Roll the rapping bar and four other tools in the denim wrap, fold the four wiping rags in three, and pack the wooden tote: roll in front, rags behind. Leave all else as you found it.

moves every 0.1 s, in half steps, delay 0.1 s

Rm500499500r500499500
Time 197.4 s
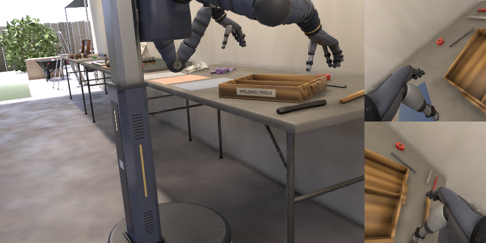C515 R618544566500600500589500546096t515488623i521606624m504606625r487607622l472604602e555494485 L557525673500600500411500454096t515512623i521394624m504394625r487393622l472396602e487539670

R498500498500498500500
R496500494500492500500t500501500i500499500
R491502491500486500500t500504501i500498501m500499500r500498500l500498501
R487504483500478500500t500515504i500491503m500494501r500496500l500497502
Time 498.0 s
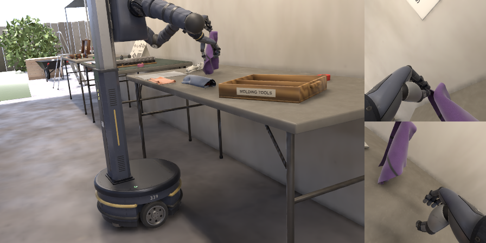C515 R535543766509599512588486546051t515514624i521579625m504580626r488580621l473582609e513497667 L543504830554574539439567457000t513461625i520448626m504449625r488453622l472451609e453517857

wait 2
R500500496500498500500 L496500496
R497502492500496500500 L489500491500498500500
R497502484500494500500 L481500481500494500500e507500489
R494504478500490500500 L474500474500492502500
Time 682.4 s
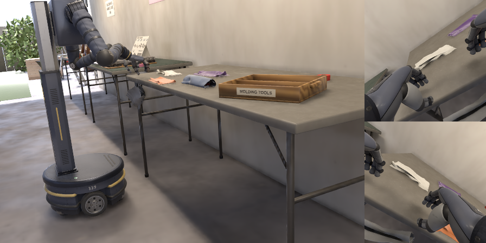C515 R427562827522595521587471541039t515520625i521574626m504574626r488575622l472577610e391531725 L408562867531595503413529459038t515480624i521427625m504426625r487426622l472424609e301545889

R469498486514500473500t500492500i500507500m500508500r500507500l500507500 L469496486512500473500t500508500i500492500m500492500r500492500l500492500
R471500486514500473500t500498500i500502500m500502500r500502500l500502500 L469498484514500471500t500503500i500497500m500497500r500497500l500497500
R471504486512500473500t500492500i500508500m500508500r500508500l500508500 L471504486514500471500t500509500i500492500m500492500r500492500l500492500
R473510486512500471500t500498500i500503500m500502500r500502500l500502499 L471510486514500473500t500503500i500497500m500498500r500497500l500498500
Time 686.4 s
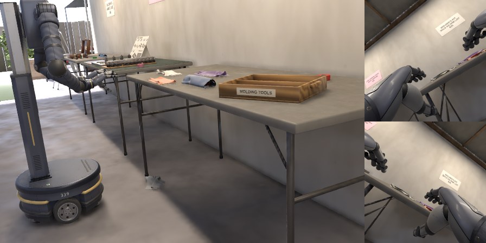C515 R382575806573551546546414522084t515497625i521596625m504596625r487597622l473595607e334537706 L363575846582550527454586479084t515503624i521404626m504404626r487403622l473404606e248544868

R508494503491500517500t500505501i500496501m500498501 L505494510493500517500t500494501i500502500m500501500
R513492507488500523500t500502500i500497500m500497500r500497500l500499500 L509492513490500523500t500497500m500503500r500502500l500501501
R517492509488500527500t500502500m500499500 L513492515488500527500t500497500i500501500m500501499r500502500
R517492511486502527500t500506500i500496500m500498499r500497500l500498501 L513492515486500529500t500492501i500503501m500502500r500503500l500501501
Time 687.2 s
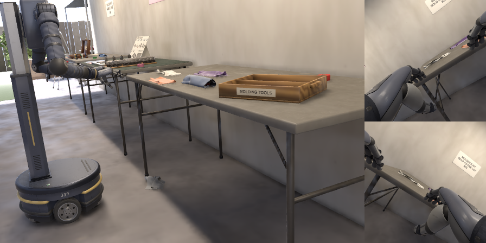C515 R387573809551579534572439534073t515503625i521590625m504592625r488591622l472593608e336536704 L367573852559579517428561466071t515494625i521408626m504408625r487408621l473409609e245543866

R517494511486500529500t500508500i500494500m500497500 L515494519486500531500i500503500
R519494509486500529500t500501500i500499500m500499500r500497500l500497501e549492518 L513494517486500531500t500496500i500502500m500501500r500503500l499499500
R519492511486500529500t500505500i500498500m500498500 L513494517486500529500t500498500m500502500
R519494511486502531500t500500499i500499500m500497500r500497500l500497501 L515494517486500529500t500496500m500501500r500503500l499499500
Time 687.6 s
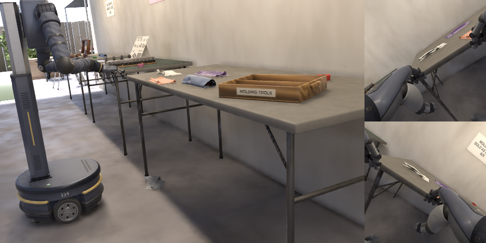C515 R390572811533591526583459539066t515507625i521587625m504589625r488588622l472590609e344535707 L369572856540591509417540462068t515494624i521410626m504411625r487412621l473412610e253544872

R519494513486502531500t500502500m500499500 L515494519486500531500t500492500i500503500m500503500
R519494513484500529500t500507500i500494500m500497500r500498500l500497500 L515494519486500531500t500498500i500504500m500504500r500503500l500502500
R517494511484500529500t500501500i500499500m500499500 L515494519486500529500i500504500l500502500
R517496509486500529500t500506500i500497500m500498500r500498500l500498500 L515494517486500529500t500501500i500504500m500503500r500503500l500502500
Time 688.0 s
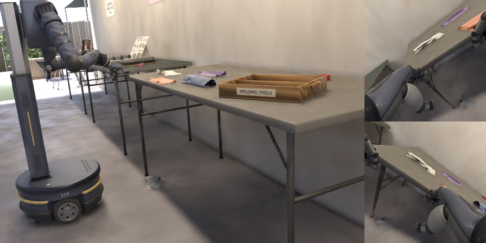C515 R393571813512598515589483541058t515512625i521583625m504587625r488586622l472586610e354534714 L372571859519598499411517459060t515489624i521413626m504414625r487415621l473413610e265543878

R517496509488500527500t500498500i500500499m500497500r500498500 L513494517488500529500t500496500i500501500m500501500
R515496509488500525500t500503500i500498500m500499500r500498500l500499500 L513494515490500527500t500490500i500503500m500501500l500502500
R511496507491500521500t500498500i500500501m500497500 L509494511491500519500t500498500i500501500m500501500e541490515
R506496506495500512500i500500501 L507496508493500513500t500503500i500502500m500502500
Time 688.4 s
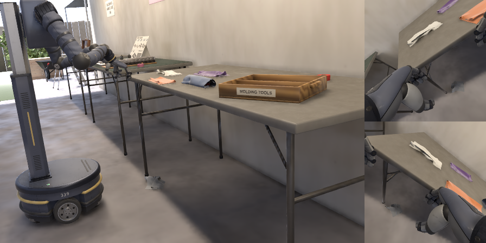C515 R396570815493600506591504542055t515513625i521582625m504585625r488584622l472585610e361532721 L374570862500600490409496458052t515484624i521416626m504416625r487417621l473415610e276542881

R502498502496500506500 Lm500501500
hold
hold
hold
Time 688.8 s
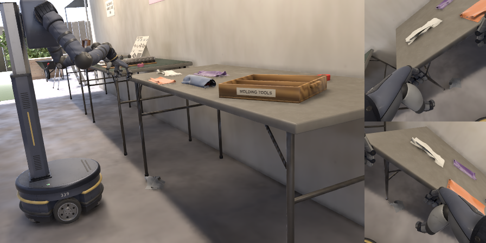C515 R396570815488599504590509542056t515512625i521582626m504583625r488583622l472585609e364531724 L374570863496599488410491458056t515488624i521417626m504417626r487417621l473416610e280541883

L500502500
R500506500 L500506500
R500512500e506508498 L500512500e500512500
R500520500e506518498 L500520500e502522500
R500526500e504528500 L500526500e502530500
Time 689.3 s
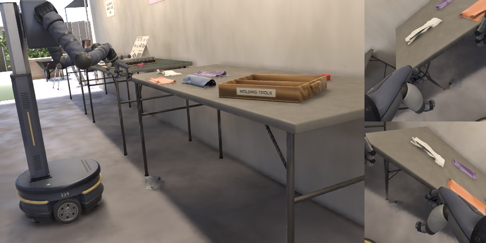C515 R396571815488599504590509542056t515512625i521582626m504583625r488583622l472585609e364532724 L374571863496599488410491458056t515488624i521417626m504417626r487417621l473416610e279542883

R500530500e500534500 L500530500e502534500
R500538500e500538500 L500536500e502540500
R500544500e500542500 L500542500e500542500
R500550500e498544500 L500550500e498544498
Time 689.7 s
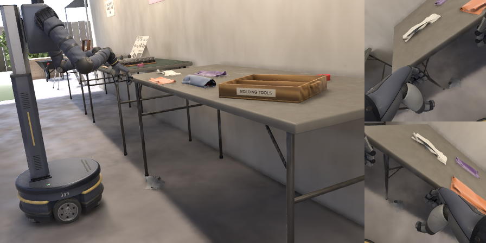C515 R396578815488599504590509542056t515512625i521582626m504583625r488583622l472585609e364539723 L374578863496599488410491458056t515488624i521417626m504417626r487417621l473416610e280549883

R500552500e496544500 L500554500e498544498
R500548500e498544500 L500548500e498542498
R500542500e500542500 L500542500e500542500
R500542500e500542500 L500542500e500542500
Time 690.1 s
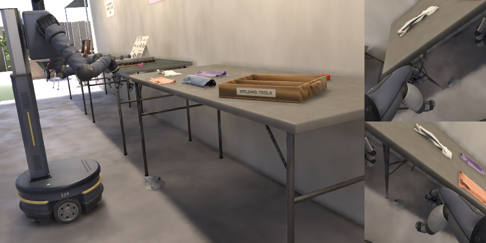C515 R396589815488599504590509542056t515512625i521582626m504583625r488583622l472585609e364548723 L374589863496599488410491458056t515488624i521417626m504417626r487417621l473416610e279558882

R500542500e500542500 L500542500e500542500
R500540500e500542500 L498540500e500542500
R500540500e500542500 L498540500e500542500
R500542500e500542500 L500542502e500542500
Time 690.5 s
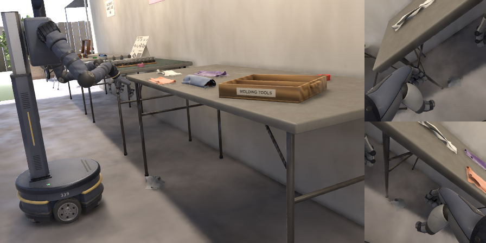C515 R396598815488599504590509542056t515512625i521582626m504583625r488583622l472585609e364557723 L374598863496599488410491458056t515488624i521417626m504417626r487417621l473416610e279567882

R500542500e500542500 L500542500e502542500
R500542500e500542500 L500544500e502542500
R500540500e500542500 L500542500e502542500
R500540500e500542500 L500540500e502542500
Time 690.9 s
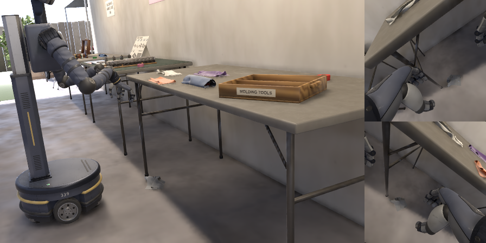C515 R396607815488599504590509542056t515512625i521582626m504583625r488583622l472585609e364566723 L374607863496599488410491458056t515488624i521417626m504417626r487417621l473416610e279576882

R500544500e500542500 L500542500e502542500
R500544500e500542500 L500542500e502542500
R500540500e500542500 L500542500e502542500
R500538500e500542500 L500540500e502542500
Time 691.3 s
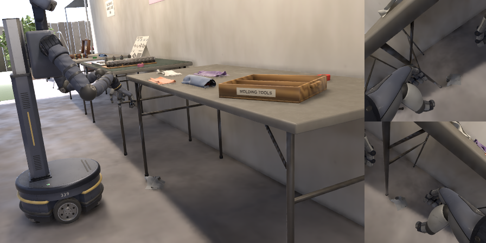C515 R396616815488599504590509542056t515512625i521582626m504583625r488583622l472585609e364576723 L374616863496599488410491458056t515488624i521417626m504417626r487417621l473416610e279585882

R500542500e500542498 L500542500e500542500
R500544500e500542498 L500542500e500542500
R500542498e500542498 L500542500e500542500
R500540500e500542500 L500540500e502542500
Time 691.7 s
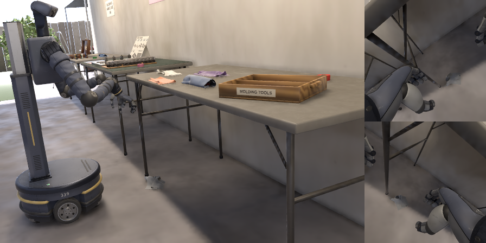C515 R396625815488599504590509542056t515512625i521582626m504583625r488583622l472585609e364584723 L374625863496599488410491458056t515488624i521417626m504417626r487417621l473416610e279594882

R500542500e500542500 L500542500e500542500
R500542500e500542500 L500542500e500542500
R500544500e498542500 L498544500e500542500
R500542500e500542500 L498540500e500542500
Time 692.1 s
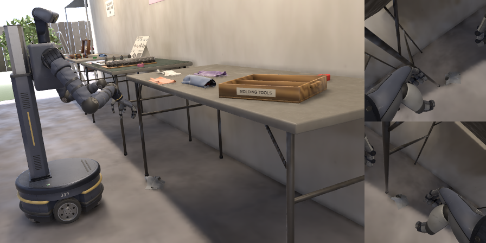C515 R396634815488599504590509542056t515512625i521582626m504583625r488583622l472585609e364593723 L374634863496599488410491458056t515488624i521417626m504417626r487417621l473416610e279603882

R500542500e500542500 L500540500e502542500
R500542500e500542500 L500542500e502542500
R500542500e500542500 L500544500e502542500
R500540500e500542500 L500542500e502542500
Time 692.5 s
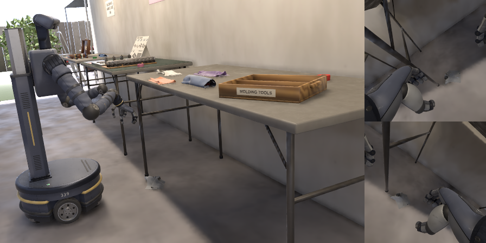C515 R396643815488599504590509542056t515512625i521582626m504583625r488583622l472585609e364603723 L374643863496599488410491458056t515488624i521417626m504417626r487417621l473416610e279612882

R500540500e500542500 L500540500e502542500
R500540500e500542500 L500540500e502542500
R498542500e500542500 L500542500e502542500
R500542500e500542500 L500542500e502542500
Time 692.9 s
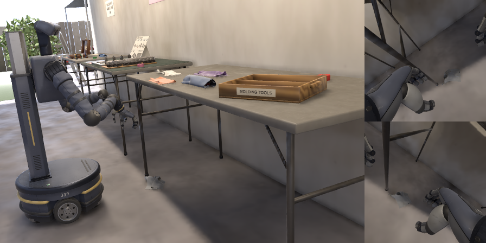C515 R396652815488599504590509542056t515512625i521582626m504583625r488583622l472585609e364612723 L374652863496599488410491458056t515488624i521417626m504417626r487417621l473416610e279621882

R500542500e500542500 L500542500e502542500
R500542500e500542500 L500542500e500542500
R500542500e500542500 L500542500e500542500
R500538500e500542500 L500538500e502542500
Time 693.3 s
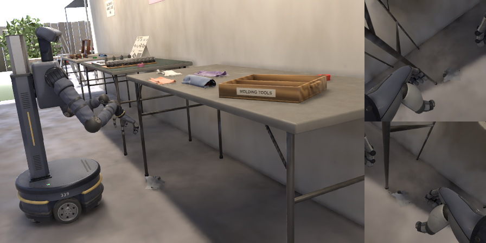C515 R396661815488599504590509542056t515512625i521582626m504583625r488583622l472585609e364621723 L374661863496599488410491458056t515488624i521417626m504417626r487417621l473416610e279630882

R500534500e502540500 L500534500e504542500
R500526500e504534500 L500526500e504536502
R500520500e502524500 L500520500e502526502
R500512500e500514500 L500512500e502514500
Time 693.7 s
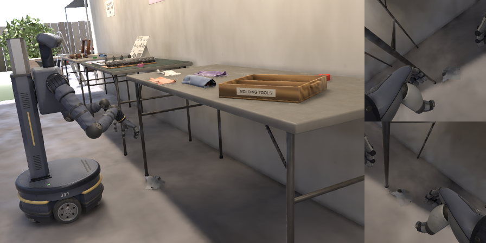C515 R396668815488599504590509542056t515512625i521582626m504583625r488583622l472585609e364629723 L374668863496599488410491458056t515488624i521417626m504417626r487417621l473416610e280639883

hold
hold
hold
hold
R500504500 L498504500
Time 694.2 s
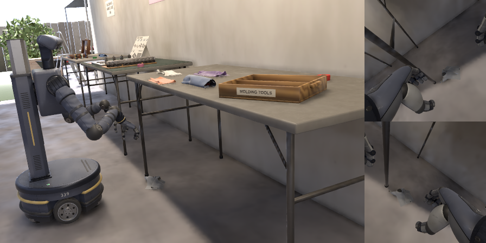C515 R396670815488599504590509542056t515512625i521582626m504583625r488583622l472585609e364631723 L374669863496599488410491458056t515488624i521417626m504417626r487417621l473416610e280641883

R500510500e500508500 L498510500e500508500
R500518500e500520500 L500518500e502518500
R500528500e500530500 L500528500e502530500
R500536500e500538500 L500538500e502538500
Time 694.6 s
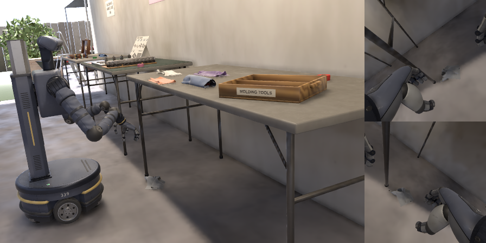C515 R396673815488599504590509542056t515512625i521582626m504583625r488583622l472585609e364633723 L374672863496599488410491458056t515488624i521417626m504417626r487417621l473416610e279643883

R500546500e498544500 L500548500e500544498
R500554500e496546498 L500554500e498544498
R500550500e498544498 L500548500e500542498
R500546500e500542500 L500546500e500542500
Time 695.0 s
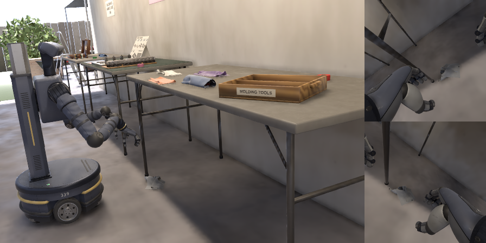C515 R396683815488599504590509542056t515512625i521582626m504583625r488583622l472585609e364642723 L374683863496599488410491458056t515488624i521417626m504417626r487417621l473416610e279651882

R500544500e500542500 L500544500e500542500
R500542500e500542500 L500542500e502542500
R500540500e500542500 L500540500e502542500
R500542500e500542500 L500542500e500542500
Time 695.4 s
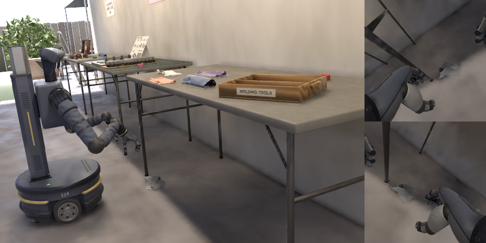C515 R396692815488599504590509542056t515512625i521582626m504583625r488583622l472585609e364651723 L374692863496599488410491458056t515488624i521417626m504417626r487417621l473416610e279660882

R500542500e500542500 L500542500e500542500
R500542500e500542500 L500542500e500542500
R500540500e500542500 L500540500e502542500
R500542500e500542500 L500540500e502542500
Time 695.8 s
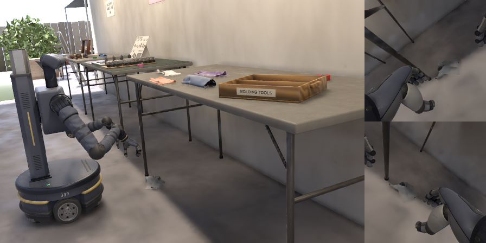C515 R396701815488599504590509542056t515512625i521582626m504583625r488583622l472585609e364660723 L374701863496599488410491458056t515488624i521417626m504417626r487417621l473416610e279669882

R500542500e500542500 L500542500e502542500
R500542500e500542500 L500542500e500542500
R500540500e500542500 L500540500e502542500
R500540500e500542500 L500542500e500542500
